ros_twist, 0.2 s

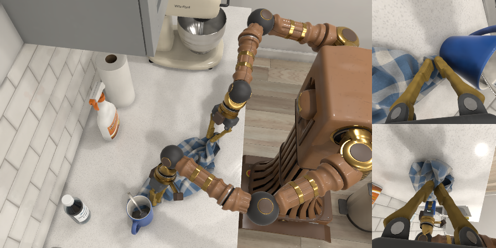R 470 151 87, 32 35 -88, -73 68 0, 3. L 636 386 24, 25 38 -89, 48 75 45, 4. Camera 487 723 1118, 7 -51 -86, -99 -14 0

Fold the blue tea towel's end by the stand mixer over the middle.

right_twist: {linear: {x: 0.000, y: 0.000, z: 0.000}, angular: {x: 0.00, y: 0.00, z: 0.00}}
right_gripper: {position: 0.006}
left_twist: {linear: {x: 0.000, y: 0.000, z: 0.000}, angular: {x: 0.00, y: 0.00, z: 0.00}}
left_gripper: {position: 0.007}
